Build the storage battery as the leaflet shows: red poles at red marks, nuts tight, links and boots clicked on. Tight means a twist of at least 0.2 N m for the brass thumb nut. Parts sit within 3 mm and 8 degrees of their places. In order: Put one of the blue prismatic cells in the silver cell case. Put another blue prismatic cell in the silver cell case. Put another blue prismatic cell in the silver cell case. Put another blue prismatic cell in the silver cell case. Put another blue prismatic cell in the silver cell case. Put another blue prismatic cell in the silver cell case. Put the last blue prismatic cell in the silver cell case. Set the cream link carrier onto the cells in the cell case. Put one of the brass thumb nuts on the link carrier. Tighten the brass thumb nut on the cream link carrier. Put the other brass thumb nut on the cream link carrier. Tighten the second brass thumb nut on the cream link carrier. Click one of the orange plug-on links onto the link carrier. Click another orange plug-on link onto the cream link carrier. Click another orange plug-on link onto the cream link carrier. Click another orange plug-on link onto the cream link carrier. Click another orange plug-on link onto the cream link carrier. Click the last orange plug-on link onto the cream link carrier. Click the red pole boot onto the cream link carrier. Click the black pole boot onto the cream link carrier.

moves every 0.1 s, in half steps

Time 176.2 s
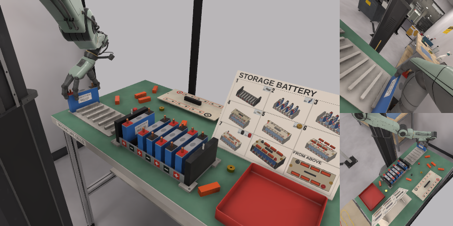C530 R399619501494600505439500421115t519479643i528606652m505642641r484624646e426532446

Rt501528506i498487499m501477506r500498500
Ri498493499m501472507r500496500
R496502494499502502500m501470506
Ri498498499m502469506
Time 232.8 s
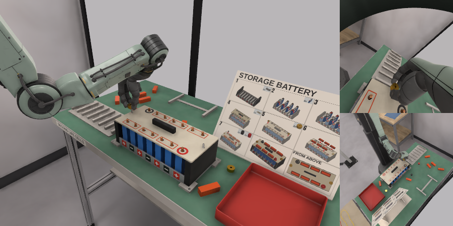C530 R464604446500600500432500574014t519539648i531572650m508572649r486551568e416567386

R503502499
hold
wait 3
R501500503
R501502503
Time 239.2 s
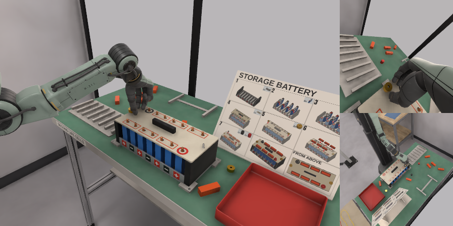C530 R470608449500600500530500595028t519532648i530579650m508579650r487548580e394572374

R437498517m500501500
R436500495t510507500i500501500
R455498479t510511500
R488500464t503504500
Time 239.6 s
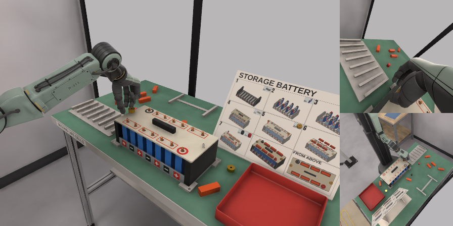C530 R459608449501600500530499595029t519531649i531580650m508580650r487548580e386573369

R524502456t499500500
R552502464
R567502478
R564502499m498488497
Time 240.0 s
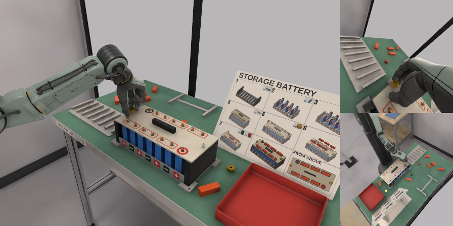C530 R466608443500600502529498596034t520532649i533588651m509583650r487548580e389573371

R544502518i498491499m499496499
R509500537m500499500
R476498544i500499500m500501501
R448498536
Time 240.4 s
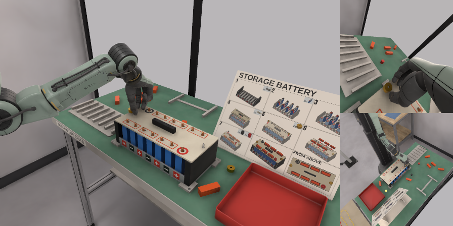C530 R470608449500600500530500595028t518532649i531579650m508579650r487548580e394572374

R436498519i500501500m500501500
R438500496t510507500
R456500480t510512499
R490502465t503504500
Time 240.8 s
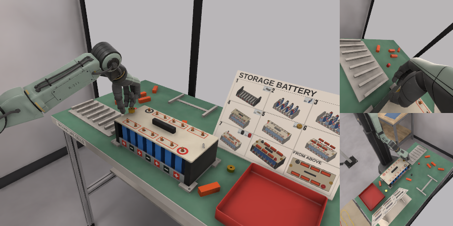C530 R458608449501600500530499595028t520533649i531580650m508580650r487548580e386573369

R524500456t499500500
R552500464
R565504477m499492498
R563504498m499489497
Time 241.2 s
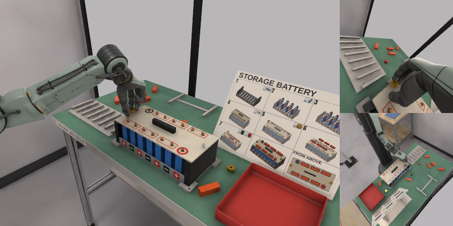C530 R464608443500600502529498596034t520533649i532586651m508586651r487548580e389573371

R549502509i498491498
R523498508m500500501
Ri500499500m500501501
R497500503
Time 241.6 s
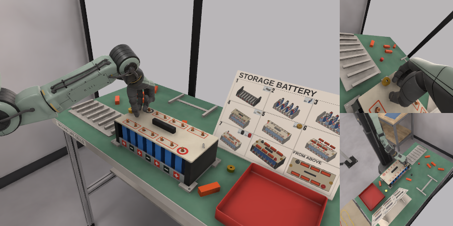C530 R473608444500600501530499595028t519533649i531579649m508579650r487548580e395572374

Rm500501500
R497500507
R488500527
R470502541
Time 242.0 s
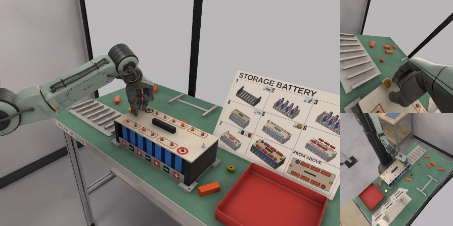C530 R471608447500600501530499595028t519533649i531580650m508580650r487548580e394572374

R448500536
R435498517
R435500497t511507500
R456500480t510511499
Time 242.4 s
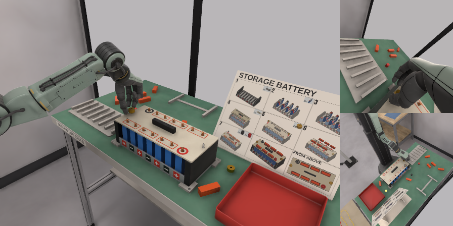C530 R459608450501600500530499595031t518530649i531580650m508580650r487548580e388573370

R491502461t502503500
R524502456t499500500
R552502464
R567502478m499493498
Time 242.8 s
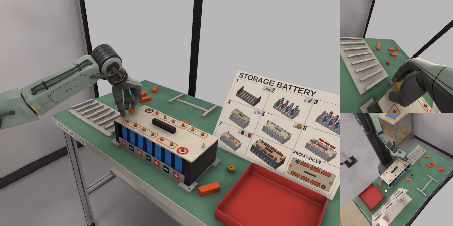C530 R460608444501600502529498596033t520533649i531580650m509590652r487548580e386573369

R562502500m499487497
R544502518
R512500536i499494499m500499500
R477498545i500499500m500502500
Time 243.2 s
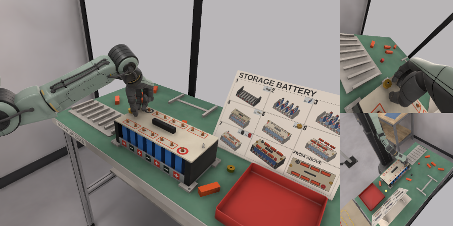C530 R471608447500600501530499595027t520532649i531580650m508578650r487548580e394572374

R448500536
R436500519i500501500
R435502497t510507500
R456500480t509511499
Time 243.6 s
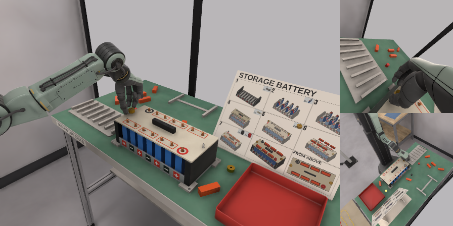C530 R460608450500600500530500595031t518530649i531580650m508580650r487548580e388573370

R489500462t502503499
R524500456
R552502464t498499500
R566502480
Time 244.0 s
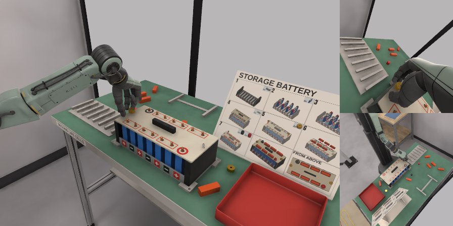C530 R462608443501600502529498596033t520533648i531581650m509590652r487548580e386573369

R562502500m499487497
R544502518i498492499
R512500536i499494499m500499500
R477498545i500499500m500502501
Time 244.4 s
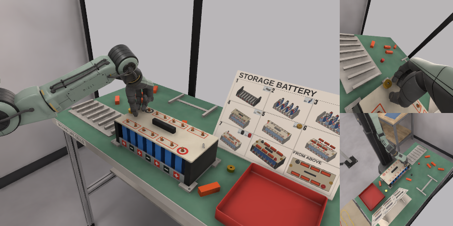C530 R471609447500600501530499595027t519532648i531579650m508578649r487548580e394572374

R448500536
R437500517t502501500m500501500
R436500495t511507500
R456498480t510511500
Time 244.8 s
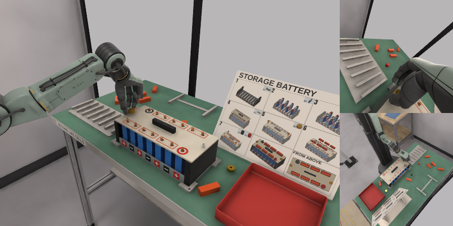C530 R460608450500600500530499595031t518530649i531580650m508580650r487548580e388573370

R489502462t502503500
R524502456
R552502464t498499500
R569502479
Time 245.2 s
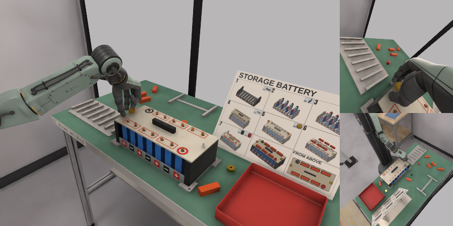C530 R462608443501600502529498596033t520533649i531580650m510591652r487548580e386573369

R562502500m498487497
R546502519
R512500536i498493499m500499500
R477500545i499499500m500501501
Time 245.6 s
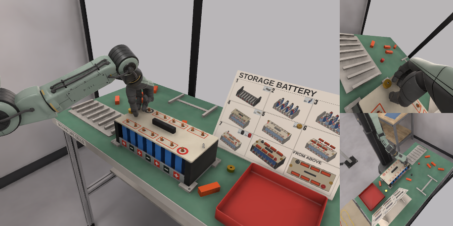C530 R471609447500600501530499595027t519532649i531579650m508578649r487548580e394572374

R448498538
R436498519m500501500
R435500497t511507500
R462498483t510512499
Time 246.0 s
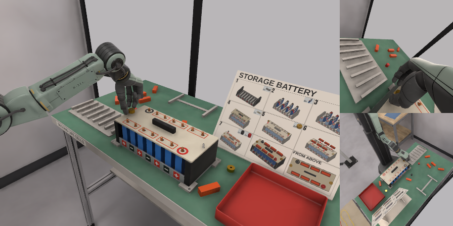C530 R461608451500600500530500595034t516527649i530579650m508580650r487548580e388573370

R513500475t503504499
R547502480t499500500
R535502490
R511500496
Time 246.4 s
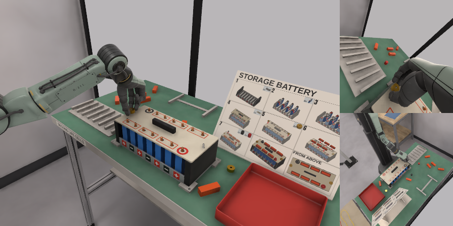C530 R464609446500600501530499595028t520533649i530579650m508580650r487548580e389573371

hold
hold
hold
hold
